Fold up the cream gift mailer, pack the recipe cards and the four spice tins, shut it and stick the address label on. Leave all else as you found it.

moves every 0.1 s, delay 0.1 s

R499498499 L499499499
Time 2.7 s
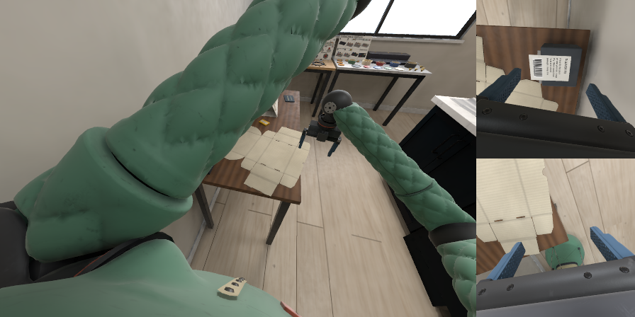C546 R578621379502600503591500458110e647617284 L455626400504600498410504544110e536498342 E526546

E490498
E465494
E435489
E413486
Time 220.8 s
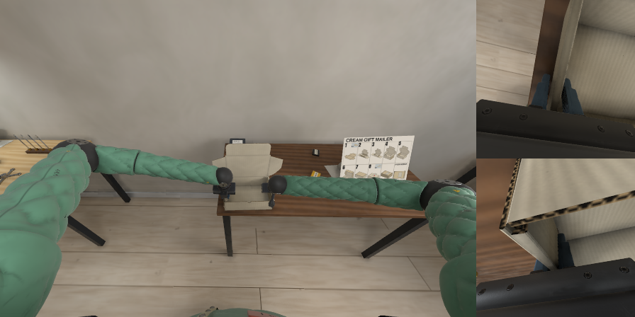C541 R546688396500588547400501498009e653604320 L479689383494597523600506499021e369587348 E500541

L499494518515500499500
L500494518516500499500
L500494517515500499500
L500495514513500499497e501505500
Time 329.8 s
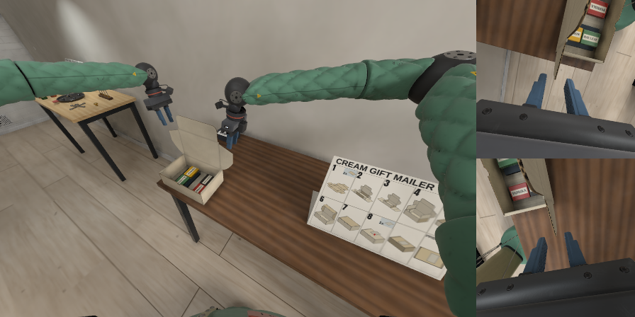C542 R493600381484599505547503588031e621529351 L412600433521597489452501412031e343528325 E500541

Re496510502 Le507510508
Re496510502 L501499499e507510508
Le507509508
hold
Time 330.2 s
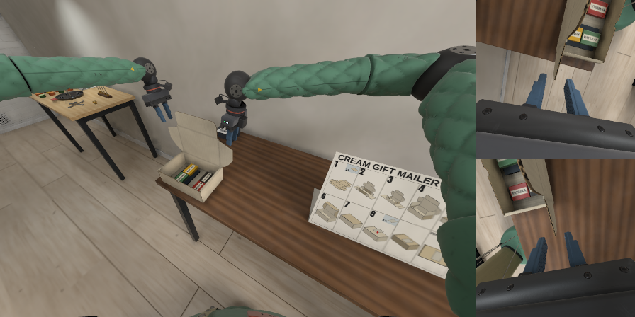C542 R493596381484599505547503588031e621527351 L412596433521597489452501412031e343527325 E500541

R501499499e496507503 Le507506508
hold
hold
hold
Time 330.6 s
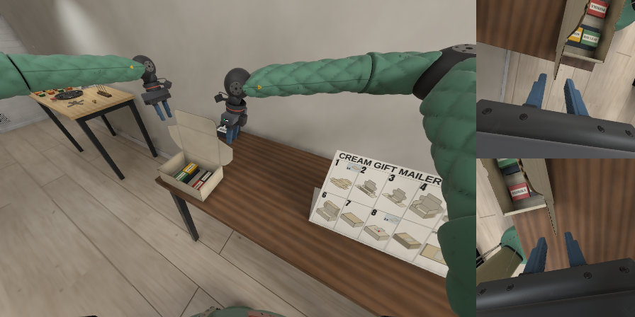C542 R493595381484599505547503588031e621527351 L412595433521597489452501412031e343526325 E500541

hold
R499506499500500500503 L501505497500500500503
R497512501500500500495 L501511496500500500495
R495518502 L501517495
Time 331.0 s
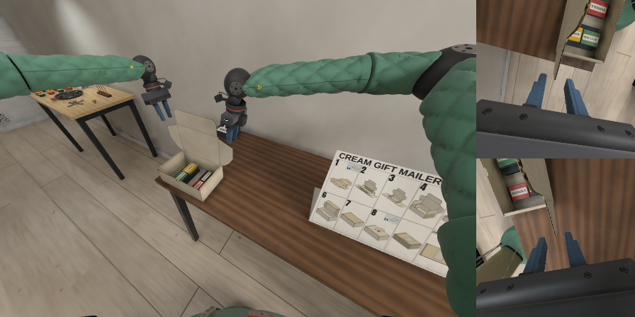C542 R492597382484599505547503588031e620528352 L412597432521597489452501412034e342527325 E500541

R495521502500500500496 L502520495500500500489
R497523502 L503521495
R498522501e492514506 L504519495
R499517499 L504515495e506508509
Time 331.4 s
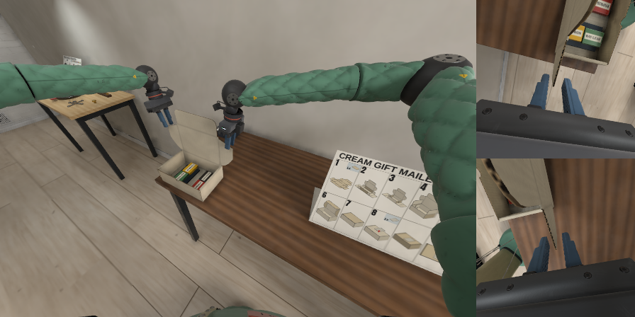C542 R491606383485599505547503588023e617533354 L413606431521597489452501412023e342531325 E500541

R500509499 L503509497
R500504499
R501502498 L501501498
hold
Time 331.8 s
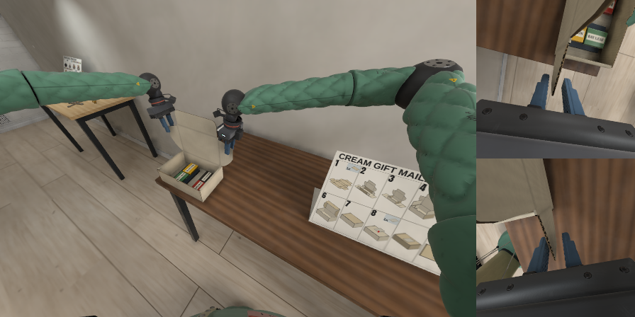C542 R490611383485599505547503588023e617534355 L414610430521597489452501412023e342532326 E500541

hold
R502498496500500500477 L501498499500500500477
R503497495 L501498500
R503497496
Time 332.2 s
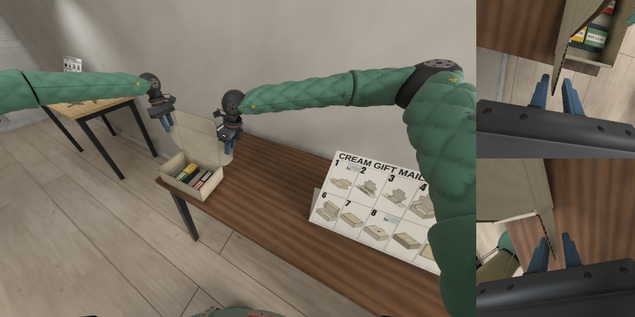C542 R490611382485599505547503588010e617534354 L414610430521597489452501412023e342532326 E500541

hold
hold
hold
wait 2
R500498497501504500500 L500498497500496501500
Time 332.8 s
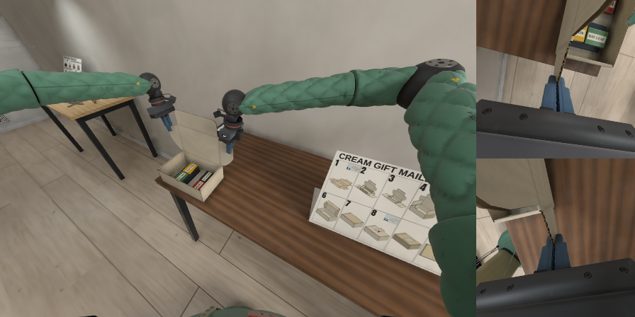C542 R491611382485599505547503588002e617534354 L414610430522597489452501412002e342532326 E500541

R499498495500508500500 L499497495500492501500
R497498494500512500500 L498497493501488501500
R496498493500515500500 L498498492501485501500
R496498492500517500500 L499498491500483501500
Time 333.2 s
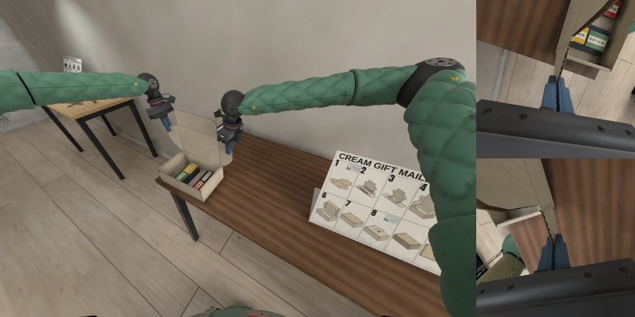C542 R489611380486599507558502581002e616533355 L412610428522597493465501406002e339532322 E500541

R495498492500518500500 L499498491500482501500e498498497
R495498494500518500500 L499498491500481501500e498497496
R494498494500519500500 L500497491500481501500e498498496
R494498495500519500500 L501497490500481501500e498499496
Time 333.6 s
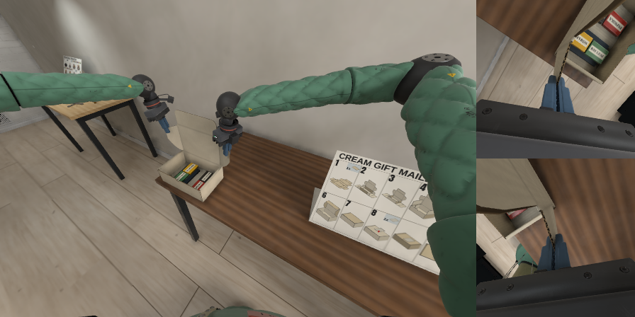C542 R486610378489599510578502563002e613530356 L411609425523597499491501400002e335530317 E500541

R493498495500519500500e485497505 L501497490500481501500e498498497
R493498495500519499500 L502498490500481501500
R493498496500518499500 L502497491500482501500
R493499496500518500500 L503498490500481501500
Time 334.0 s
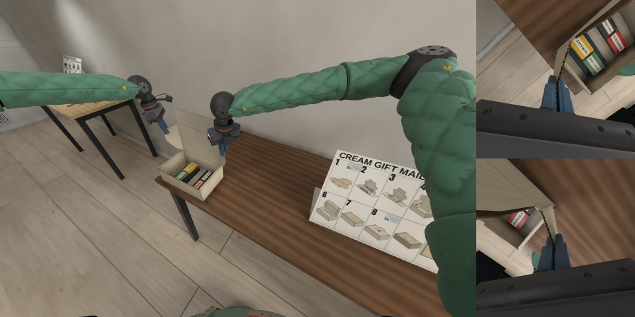C542 R481609376493599513592502538002e608527357 L410609420521597506519502402002e332528313 E500541

R494499497500518500500 L503498491500482501500
R493499498500519500500 L504498491500482501500
R493498498500519499500 L505497491500481501500e503494502
R493498498500519499500 L505497492500481501500e504493503
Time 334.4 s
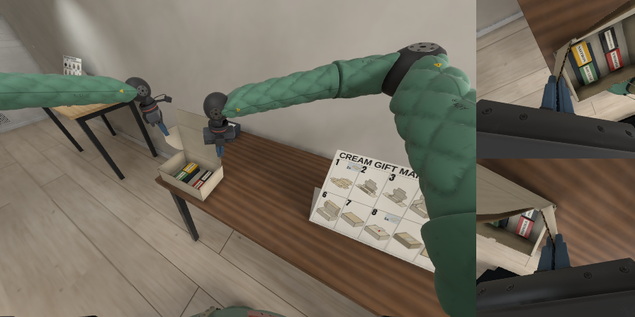C542 R477609376497599513599501512002e603526359 L411609416518598512545502411002e331525310 E500541

R492499498500519500500 L506497492500481501500
R492499499500518499500e482499505 L506498492500482501500e501504504
R493499500500519499500e482498505 L506498493500481501500e500510504
R493499501500519499500e483500505 L506498493500481500500
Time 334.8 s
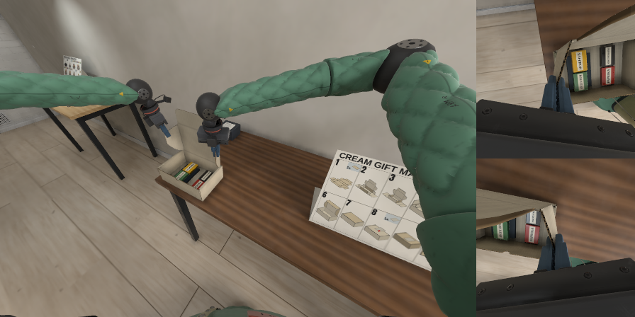C542 R473610377501599513599501484002e597524360 L413609412513598516568503427002e330526308 E500541

R493498501500519499500e483501505 L506497494500481501500
R494498501500518500500e484502505 L507497494500481501500
R495499502500518500500e484502504 L508497494500481501500
R496499502500517499500e485502504 L507498495500483501500
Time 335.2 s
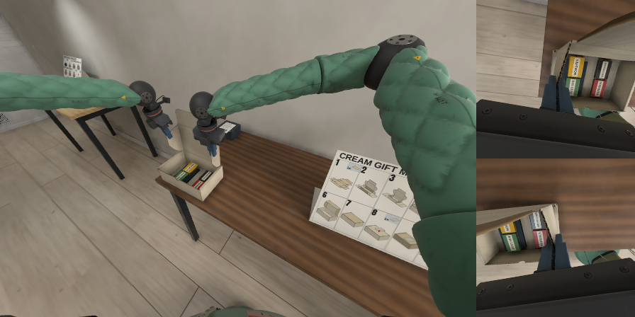C542 R469610379505599512591500458002e592523361 L416609409508598520585504448002e331524309 E500541

R496499502500515499500 L506498496500485501500
R497498501500512499500 L504498498500488501500
R499498500501509500500 L503498499500491500500
R501498499501505500500
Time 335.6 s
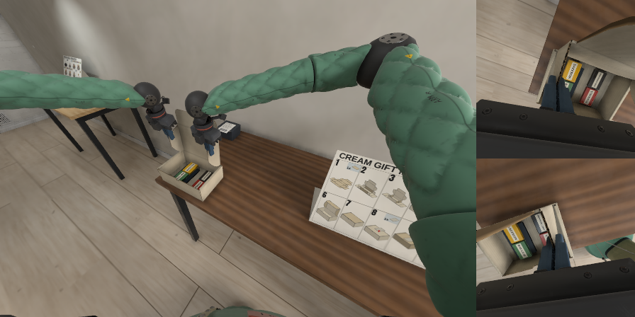C542 R466610381508599510581499441002e588523362 L419609407503598521594504465002e332522310 E500541

R502498499 L500498499
L500498499
hold
hold
R501500497503501498500 L499500497503499499500
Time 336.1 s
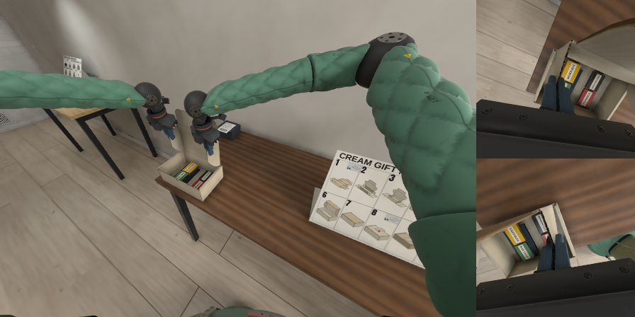C542 R466610382508599510580499439002e588522362 L419609406503598521594504467002e332522310 E500541

R499501494506501497500 L497501494506499498500
R497502490509501495500 L495502491509499496500
R495504488511500494500 L494504488511499494500
R495506487513500493500 L493506487512499493500e479528476
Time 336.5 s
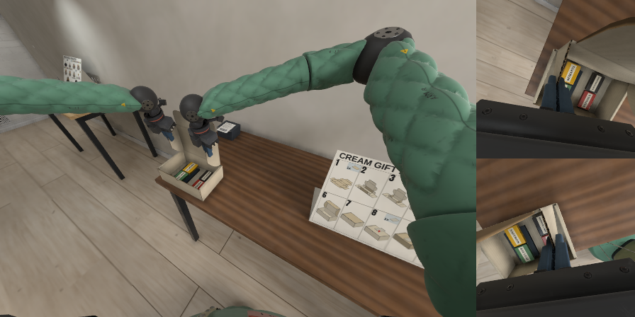C542 R465611379514597519579501439002e581518362 L418611404508595531595503468002e325527302 E500541

R495508487514501493500 L494508487513499493500e478535474
R496510487515501492500 L494510488514500492500
R496511487516500492500 L494510489515500492500
R497511488516500492500 L494511489515499492500
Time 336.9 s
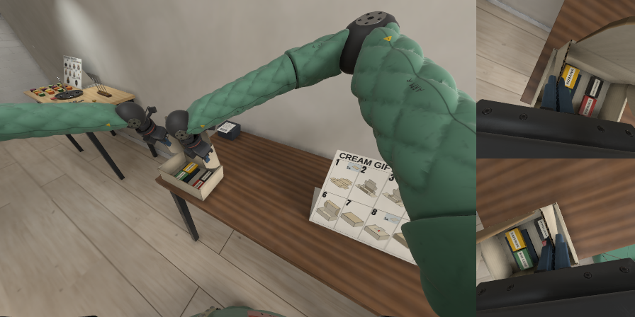C542 R462616375524589538580504440002e566512362 L415615399518585549595498468002e316540288 E500541

R497511489515501492500 L494512489514499493500
R497513490515501493500 L495513490514499493500
R497514491515500493500e452500497 L495513491513499493500
R498514491515500493500 L496514491513499493500
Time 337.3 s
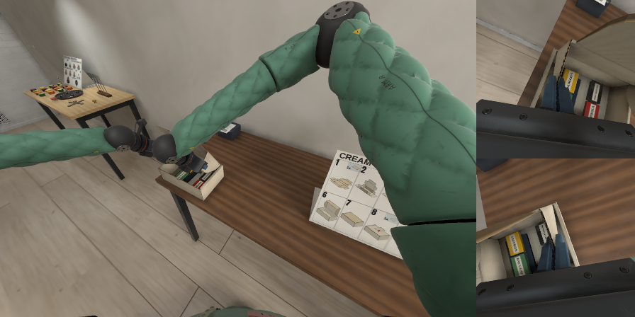C542 R460622371534576556580508441002e549510361 L414622395527570566594494467002e311550276 E500541

R499512492514500493500 L497513492512500494500
R499510494511500495500 L498510494508500495500
R500507496508501497500 L499506496505500497500
R502503497505500498500 L500503498502500499500
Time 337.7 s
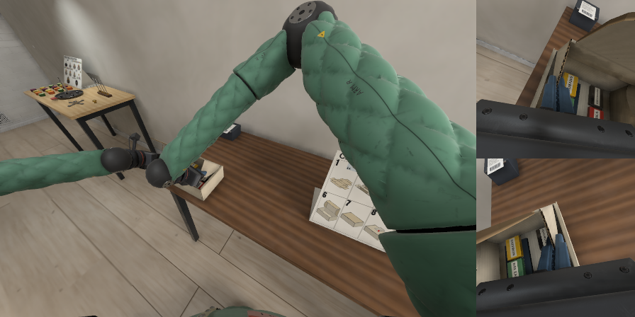C542 R460628369540562567581510442002e536511360 L413628393533555577594491466002e309558270 E500541

R502501498
hold
hold
L500499499499499500524
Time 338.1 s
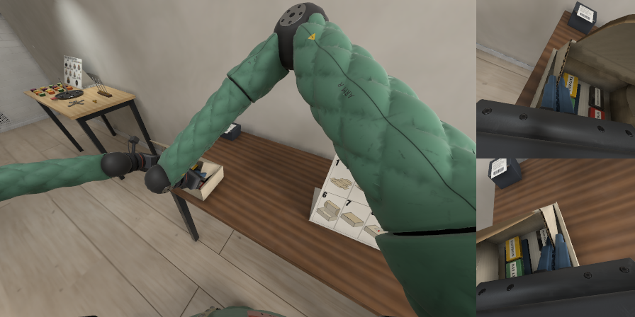C542 R459628369541560569581510443002e534511359 L412628393534553578593491466002e309558269 E500541

hold
hold
L502498499
L500494494500500500489
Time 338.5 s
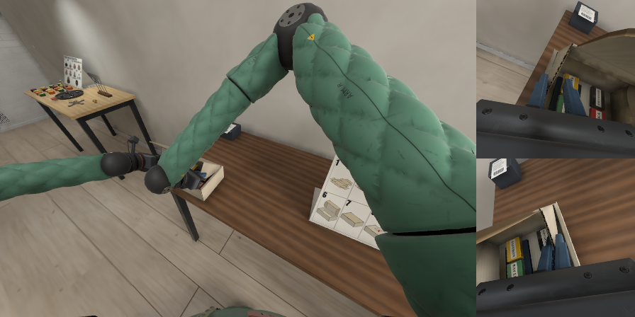C542 R459629369541560569581510443002e534511359 L412629393533554578594491467026e309558269 E500541

L495488485
L489484480497501499500
L485484482493501497511
L484486487489502495513
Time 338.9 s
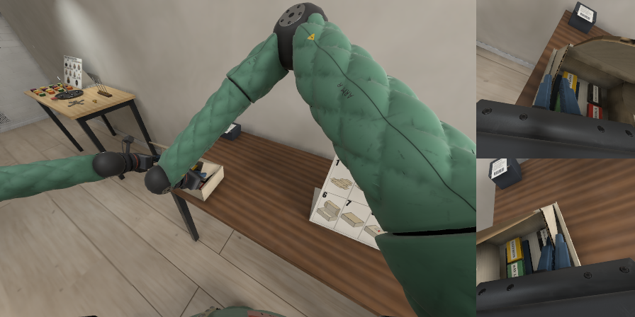C542 R459629368541560569581511443002e534511359 L409624387534556576593488466015e306557259 E500541

L487490494487502494500
L489492499487502494500
L490494500486503493500
L490493499485503492500
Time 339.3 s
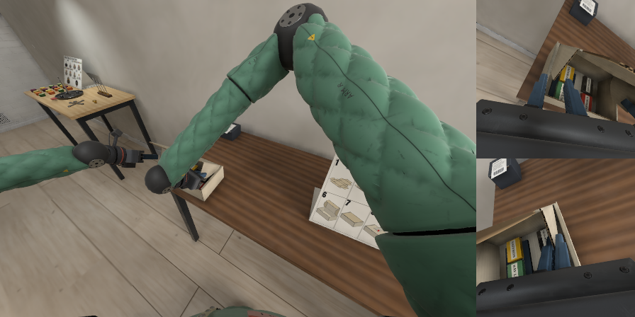C541 R459629369541560569581511443002e534511360 L402620385542565563591474467028e306556255 E500541

L489492499484503492500
L489491499484503493505
L491491499484503493500
L492491499484503492500
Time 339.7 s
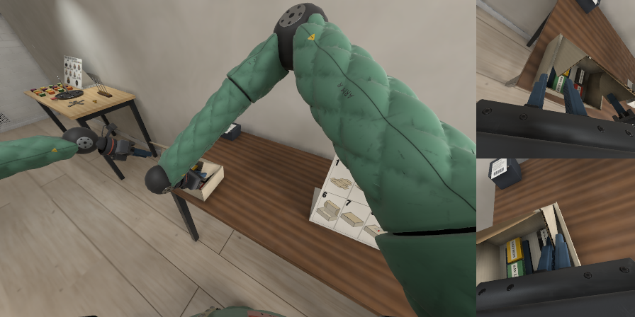C541 R459629369541560569581511443002e534511360 L397618385552573545585456472032e306555256 E500541

L495492499484503492497e504492518
L497492500484503493500e504490521
L500491501484502493500e505491524
L502492500484502493500
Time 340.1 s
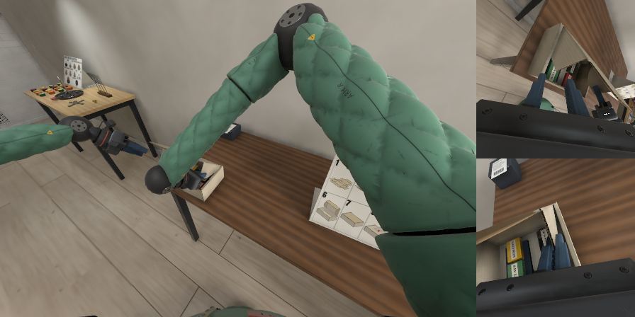C542 R459629369541560569581511443002e534511359 L395614385562574524578441481030e307552263 E500541

L503492500485503493500
L503492500485503492500
L503492500484503492500
L503492500484503493500
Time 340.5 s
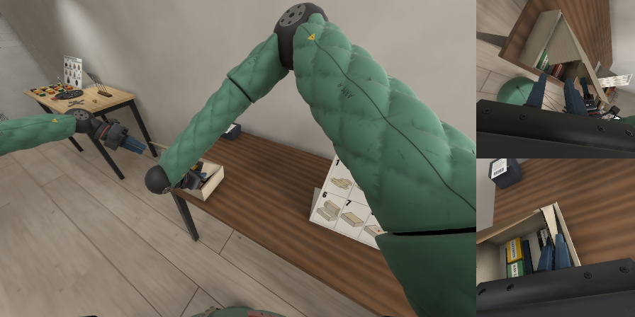C542 R459629368541560569581511443002e534511359 L395612385571570505570429493030e309550271 E500541

L503491501484503493500
L503490501485503492500e510495529
L503491501485503492500
L503490501484503493500
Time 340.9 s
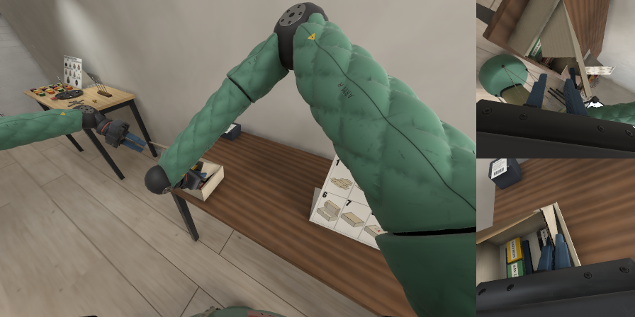C542 R459628368541560569581511443002e534510359 L396607386579560486561421508030e313547280 E500541

L503491500484503493500
L503490500484503493500
L504491500485503492500
L504491501485502492500
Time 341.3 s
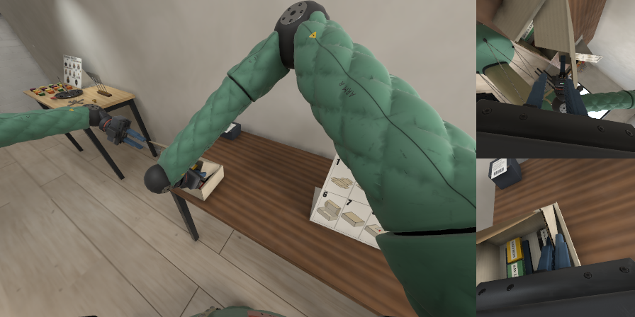C542 R459628368541560569581511443002e534510359 L397603387583546470554419524030e316547288 E500541

L505492500484502493500
L507492499484503493500
L509493499485503492500e513503527
L509495499485503492500
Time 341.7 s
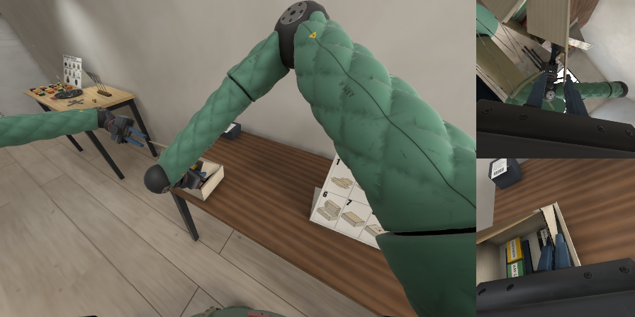C542 R459628368541560569581511443002e534510359 L399600387586528458546421541030e319548296 E500541

L510494499484503492500
L510495499485503493500
L508495499488502494500
L505495499492501496500
